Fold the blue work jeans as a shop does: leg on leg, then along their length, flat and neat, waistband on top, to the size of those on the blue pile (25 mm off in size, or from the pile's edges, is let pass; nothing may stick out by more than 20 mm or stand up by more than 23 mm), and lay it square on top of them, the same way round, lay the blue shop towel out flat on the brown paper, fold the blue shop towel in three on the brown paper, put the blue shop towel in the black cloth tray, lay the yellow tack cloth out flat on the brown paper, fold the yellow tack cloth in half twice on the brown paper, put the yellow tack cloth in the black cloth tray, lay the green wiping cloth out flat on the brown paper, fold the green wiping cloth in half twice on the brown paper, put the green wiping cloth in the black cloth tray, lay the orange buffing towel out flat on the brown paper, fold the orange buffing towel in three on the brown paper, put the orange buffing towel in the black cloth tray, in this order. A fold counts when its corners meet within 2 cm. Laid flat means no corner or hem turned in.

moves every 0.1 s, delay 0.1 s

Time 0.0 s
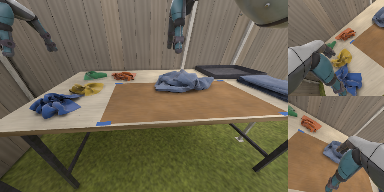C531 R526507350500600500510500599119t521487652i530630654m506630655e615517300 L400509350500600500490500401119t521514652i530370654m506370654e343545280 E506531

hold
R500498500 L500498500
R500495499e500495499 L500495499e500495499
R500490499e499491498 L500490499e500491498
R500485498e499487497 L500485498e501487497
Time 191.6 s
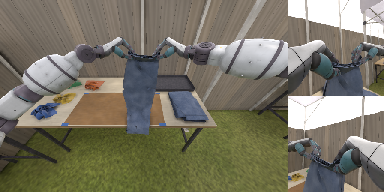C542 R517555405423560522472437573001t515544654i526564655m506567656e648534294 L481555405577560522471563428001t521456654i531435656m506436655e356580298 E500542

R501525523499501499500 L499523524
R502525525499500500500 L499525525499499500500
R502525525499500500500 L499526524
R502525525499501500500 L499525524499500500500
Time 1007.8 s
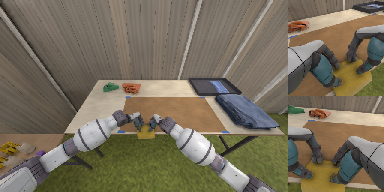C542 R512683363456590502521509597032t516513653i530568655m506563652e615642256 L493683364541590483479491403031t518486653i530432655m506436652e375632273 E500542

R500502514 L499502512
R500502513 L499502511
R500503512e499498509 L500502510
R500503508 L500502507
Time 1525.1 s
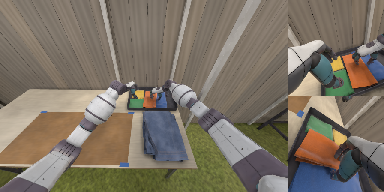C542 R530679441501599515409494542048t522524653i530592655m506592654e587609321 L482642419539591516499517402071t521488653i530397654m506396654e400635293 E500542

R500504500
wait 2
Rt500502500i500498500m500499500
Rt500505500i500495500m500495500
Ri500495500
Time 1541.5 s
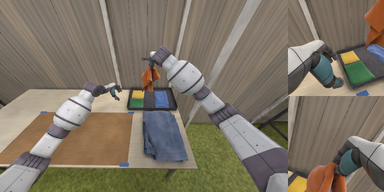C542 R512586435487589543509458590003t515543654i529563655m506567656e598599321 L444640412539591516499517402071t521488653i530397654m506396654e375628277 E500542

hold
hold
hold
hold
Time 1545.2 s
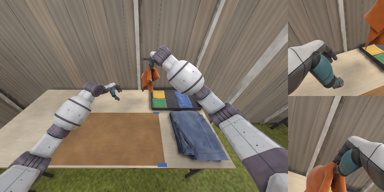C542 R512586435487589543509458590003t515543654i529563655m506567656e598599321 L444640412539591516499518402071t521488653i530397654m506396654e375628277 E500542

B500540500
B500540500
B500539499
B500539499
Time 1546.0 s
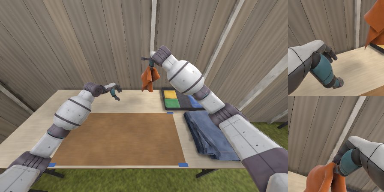C542 R512586435487589543509458590003t515543654i529563655m506567656e598599321 L444640412539591516499517402071t521488653i530397654m506396654e375628277 E500542

B500534499
B500532499
B500530499
B500529500
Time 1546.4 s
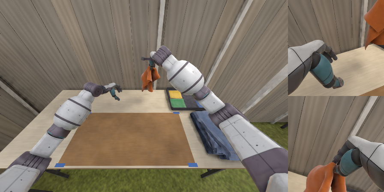C542 R512586435487589543509458590003t515543654i529563655m506567656e598599321 L444640412539591516499517402071t521488653i530397654m506396654e375628277 E500542

B500528500
B500526500
B500523500
B500521500
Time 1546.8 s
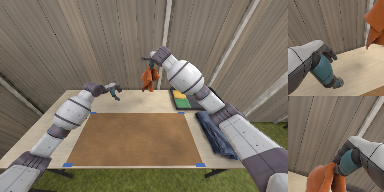C542 R512586435487589543509458590003t515543654i529563655m506567656e598599321 L444640412539591516499517402071t521488653i530397654m506396654e375628277 E500542

B500519499
B501517499
B501515500
B500513500
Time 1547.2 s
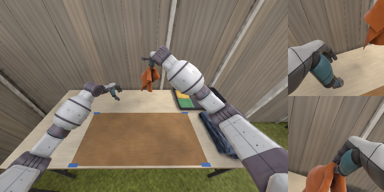C542 R512586435487589543509458590003t515543654i529563655m506567656e598599322 L444640412539591516499518402071t521488653i530397654m506396654e375628277 E500542

B500510500
B500507500
B500505500
hold
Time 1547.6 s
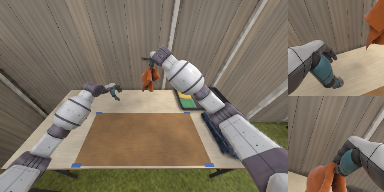C542 R512586435487589543509458590003t515543654i529563655m506567656e599599321 L444640412539591516499517402071t521488653i530397654m506396654e375628277 E500542

hold
hold
hold
hold
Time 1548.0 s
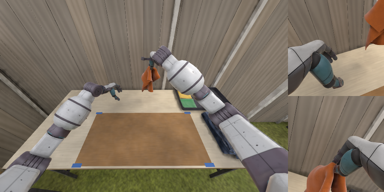C542 R512586435487589543509458590003t515543654i529563655m506567656e598599321 L444640412539591516499517402071t521488653i530397654m506396654e375628277 E500542

hold
hold
hold
hold
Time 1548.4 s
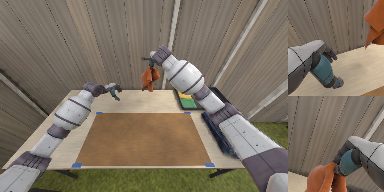C542 R512586435487589543509458590003t515543654i529563655m506567656e598599321 L444640412539591516499517402071t521488653i530397654m506396654e375628277 E500542

hold
R497504492
R494508484
R494509480
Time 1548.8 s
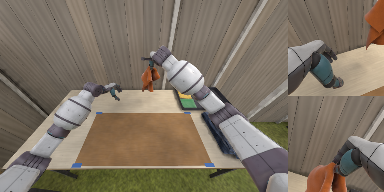C542 R512586434487589543509458590003t515543654i529563655m506568656e598600321 L444640412539591516499517402071t521488653i530397654m506396654e375628277 E500542

R494508480499499500500
R493509481
R493509481
R493509481e503506494
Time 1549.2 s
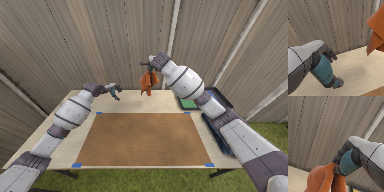C542 R509590425487590542509458591003t515543654i529563655m506568656e600604318 L444640412539591516499518402071t521488653i530397654m506396654e375628277 E500542

R493509481
R493509481499500500500
R494511480
R496510481499499500500
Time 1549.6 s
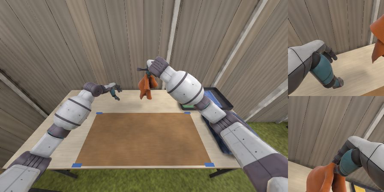C542 R506595417486590542509459591003t515543654i529563655m506568656e600608315 L444640412539591516499517402071t521488653i530397654m506396654e375628277 E500542

R498511482
R499512482499500500500
R499512482e506506493
R499513481498500500500
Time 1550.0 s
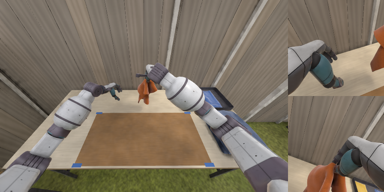C542 R505599408486590541508460591003t515543654i529563655m506567656e602612311 L444640412539591516499517402071t521488653i530397654m506396654e375628277 E500542

R498513481
R498512482
R499513482499500500500
R500513482498500500500
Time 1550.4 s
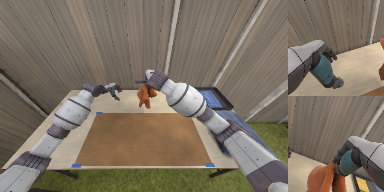C542 R504605400486591540508461592003t515543654i529563655m506567656e604615307 L444639412539591516499518402071t521488653i530397654m506396654e375628277 E500542

R499512483
R499508490
R499502497
hold
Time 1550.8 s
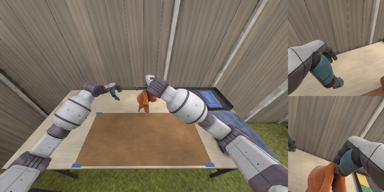C542 R504610393486591539508462592003t515543654i529563655m506567656e606619303 L444640411539591516499517402071t521488653i530397654m506396654e375628277 E500542

hold
hold
hold
hold
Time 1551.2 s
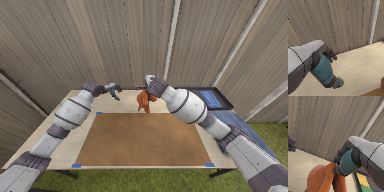C542 R504610393486591538508462592003t515543654i529563655m506567656e605619303 L444640411539591516499517402071t521488653i530397654m506396654e375628277 E500542

hold
hold
hold
hold
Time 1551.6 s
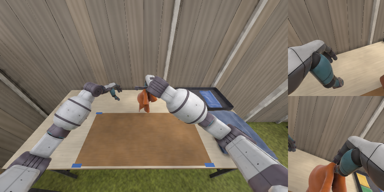C542 R504610393486591538508462592003t515543654i529563655m506567656e605619303 L444640411539591516499517402071t521488653i530397654m506396654e375628277 E500542

hold
hold
hold
hold
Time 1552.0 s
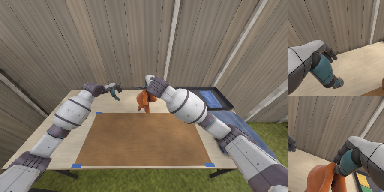C542 R504610393486591538508462592003t515543654i529563655m506567656e605619303 L444640411539591516499517402071t521488653i530397654m506396654e375628277 E500542

hold
hold
hold
hold
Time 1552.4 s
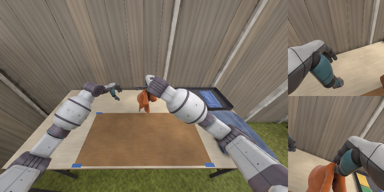C542 R504610393486591538508462592003t515543654i529563655m506567656e605619303 L444640411539591516499517402071t521488653i530397654m506396654e375628277 E500542

hold
hold
hold
hold
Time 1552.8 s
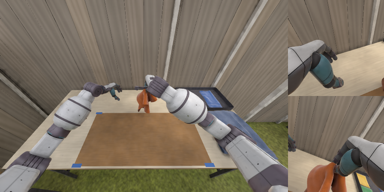C542 R504610393486591538508462592003t515543654i529563655m506567656e605619303 L444640411539591516499517402071t521488653i530397654m506396654e375628277 E500542

hold
hold
hold
hold
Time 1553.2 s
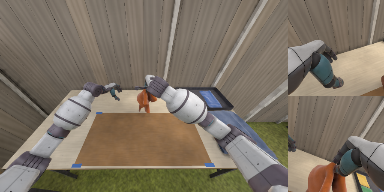C542 R504610393486591538508462592003t515543654i529563655m506567656e605619303 L444640411539591516499517402071t521488653i530397654m506396654e375628277 E500542

hold
hold
hold
hold
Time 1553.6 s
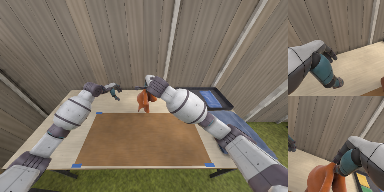C542 R504610393486591538508462592003t515543654i529563655m506567656e605619303 L444640411539591516499517402071t521488653i530397654m506396654e375628277 E500542

hold
hold
hold
hold
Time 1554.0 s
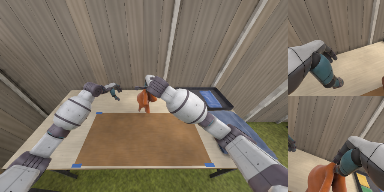C542 R504610393486591538508462592003t515543654i529563655m506567656e605619303 L444640411539591516499517402071t521488653i530397654m506396654e375628277 E500542

hold
hold
hold
hold
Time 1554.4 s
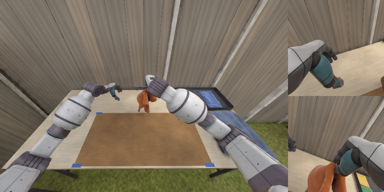C542 R504610393486591538508462592003t515543654i529563655m506567656e605619303 L444640411539591516499517402071t521488653i530397654m506396654e375628277 E500542

hold
hold
hold
hold
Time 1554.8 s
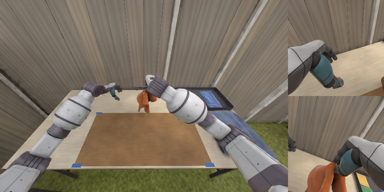C542 R504610393486591538508462592003t515543654i529563655m506567656e605619303 L444640411539591516499517402071t521488653i530397654m506396654e375628277 E500542

hold
hold
hold
hold
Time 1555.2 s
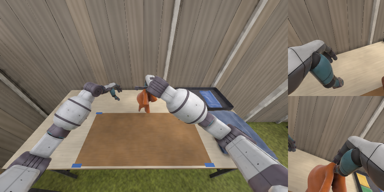C542 R504610393486591538508462592003t515543654i529563655m506567656e605619303 L444640411539591516499517402071t521488653i530397654m506396654e375628277 E500542

hold
hold
hold
hold
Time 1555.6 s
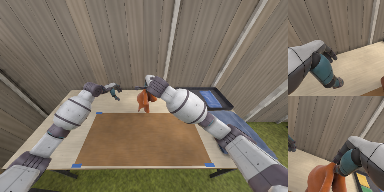C542 R504610393486591538508462592003t515543654i529563655m506567656e605619303 L444640411539591516499517402071t521488653i530397654m506396654e375628277 E500542

hold
hold
hold
hold
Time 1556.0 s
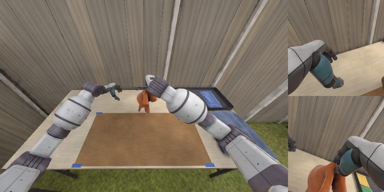C542 R504610393486591538508462592003t515543654i529563655m506567656e605619303 L444640411539591516499517402071t521488653i530397654m506396654e375628277 E500542

R500508504500503500500e498501499 L499501497
R500515508501506501500 L498503494
R499518509501506501500 L497503492
R499518508501506501500 L496504492
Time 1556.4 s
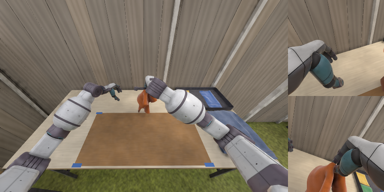C542 R504613396487591539512462592003t515543654i529563655m506567656e604620303 L444640411539591516499518402071t521488653i530397654m506396654e374628276 E500542

R500516509501507501500 L496503492
R500517510501507501500 L497503493
R499516512502505501500 L497502494
R498513513502504501500e494504501 L498502495
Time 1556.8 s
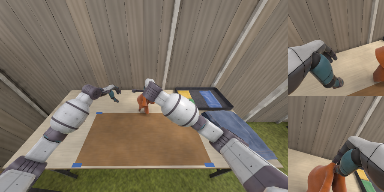C542 R504621400489590541521462590003t515543654i529563655m506568656e600624302 L442642407539591516499518402071t521488653i530397654m506396654e372629273 E500542

R498512514501503501500 L498502495
R498513515501503500500 L498503495
R497513515502504500500 L498502496
R497512514502504501500 L499502495
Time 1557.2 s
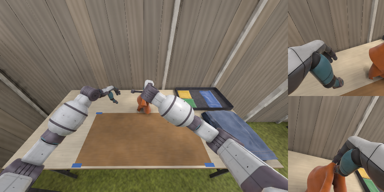C542 R503626406490590543526460588002t515543653i529563655m506568656e596626302 L441643405539591516499518402071t521488653i530397654m506396654e371629270 E500542

R497512514502503501500 L499502495
R498512515502503500500 L498501495
R497513514501503500500 L498502496
R497512514501503501500e490501504 L498502496
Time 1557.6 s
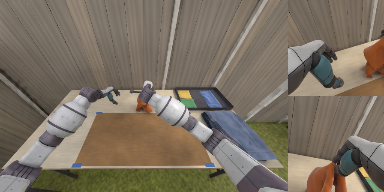C542 R502632413492589546531459586002t515543653i529563655m506568656e591628303 L441643403539591516499518402071t521488653i530397654m506396654e370629268 E500542

R497511515501503501500 L498502496
R497509516502503500500 L498501496
R496508517502503500500 L499501496
R496508517 L498502496
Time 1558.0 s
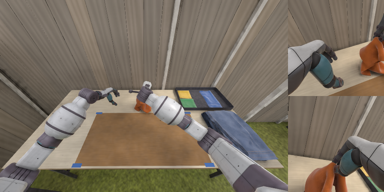C542 R500637419494588547535458584002t515543653i529563655m506568656e586628304 L440644401539591516499518402071t521488653i530397654m506396654e369629266 E500542

R496509516501502500500 L498502496
R497509516501503500500e489498507 L499501496
R497509516501503500500 L499501496
R497509517502502500500 L498502496
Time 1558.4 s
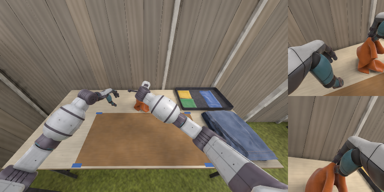C542 R499641427495587548538457582002t515543653i529563655m506568656e581628307 L439645399539591516499517402071t521488653i530397654m506396654e368629264 E500542

R497509517502502500500 L498502496
R497509517501502500500 L498502495
R496507517501502500500 L498502496
R497507517501502500500e488495507 L499502496
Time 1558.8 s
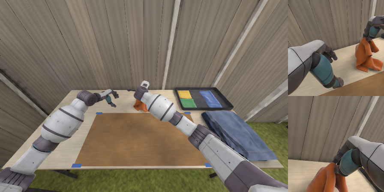C542 R498645434497587550541456580002t515543653i529563655m506568656e575627309 L438645397539591516499518402071t521488653i530397654m506396654e367629262 E500542

R497507518 L499501496
R498505519501501500500 L498501496
R498505519501501500500 L498502495
R497505518501501500500 L499502495
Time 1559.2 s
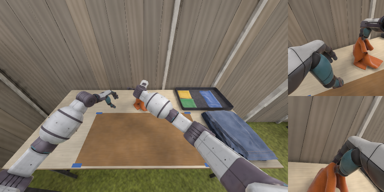C542 R497648443498586551542455579002t514543653i529563655m506568656e569625313 L438646396539591516499518402071t521488653i530397654m506396654e366629261 E500542

R497505518501501500500 L498502496
R497505518501501500500e488492509 L498502496
R497505518 L498501496
R498505518501501500500 L498501496
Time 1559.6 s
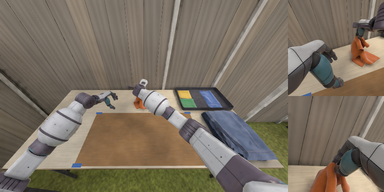C542 R495650451499586551543454578002t514543653i529563655m506568656e563622317 L437647393539591516499517402071t521488653i530397654m506396654e365629258 E500542

R497505518 L499502496
R498503517501501499500 L499502496
R499503510
L499500499
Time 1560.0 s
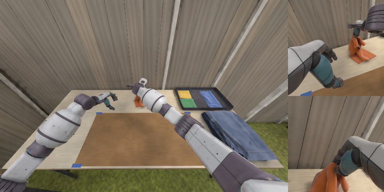C542 R494652459500586552544453577002t514543653i529563655m506568656e557619320 L436648392539591516499518402071t521488653i530397654m506396654e364629257 E500542

hold
hold
hold
hold
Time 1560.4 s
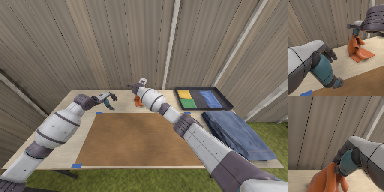C542 R494652460501585552544453577002t514543653i529563655m506568656e556619320 L436648391539591516499518402071t521488653i530397654m506396654e363628256 E500542

hold
hold
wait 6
R500506499499499501500
R501512498
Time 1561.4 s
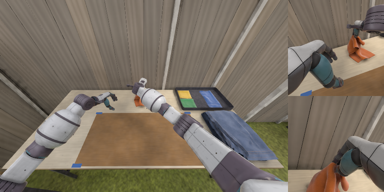C542 R494653459500585552544453577002t514543653i529563655m506568656e556619320 L436648391539591516499517402071t521488653i530397654m506396654e364628256 E500542

R502516497498498500500
R501515497e504501499
R501515498499498500500
R501515497498498500500
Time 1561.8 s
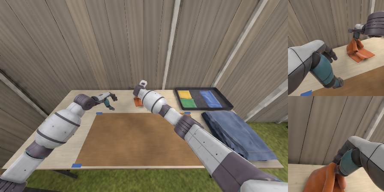C542 R495659458499587550542455579002t514543653i529563655m506568656e557620319 L436648391539591516499518402071t521488653i530397654m506396654e364628256 E500542

R501515495498498500500
R501514494498498501500
R502514494498498501500
R502513494499498500500
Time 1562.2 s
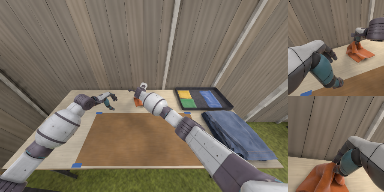C542 R495666456497588547540458582002t515543653i529563655m506568656e558622318 L436648391539591516499517402071t521488653i530397654m506396654e364628256 E500542

R501513494499498500500
R501513494498498500500
R501508496
hold
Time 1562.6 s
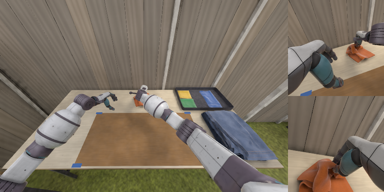C542 R496672453496589545537459584002t515543653i529563655m506568656e560624316 L436648391539591516499517402071t521488653i530397654m506396654e364628256 E500542

R500500500
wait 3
Rt509524492i500487494m501491495
Rt508509496i501503499m500503497
Rt507491499i501519500m500515498
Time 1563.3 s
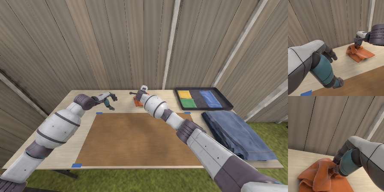C542 R496672453496589545537460584002t515543653i529563655m506568656e560624315 L436648391539591516499517402071t521488653i530397654m506396654e364628256 E500542

Rt506484500i500523500m500513499
Rt504481501i499522499m500516499
Rt501489501i500512500m500510500
Rt500497500i500504500m500506500
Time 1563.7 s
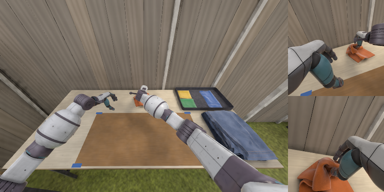C542 R496672453496589545537460584033t521531653i530585655m506583654e560624315 L436648391539591516499517402071t521488653i530397654m506396654e364628256 E500542

hold
Ri500499500
Ri500499500
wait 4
R501492499499499500500
R502485499499498500500
